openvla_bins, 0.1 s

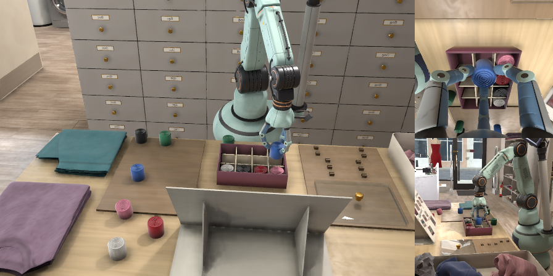R 240 26 1307, 0 85 52, -58 42 -69, 42, tips 0 -29 146, 25 14 146, -25 14 146. Base. Camera 822, -1 -85 -52

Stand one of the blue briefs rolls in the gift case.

128 131 130 128 128 128 48 128 128 128 128 128 128 128 128 128 128 128 128
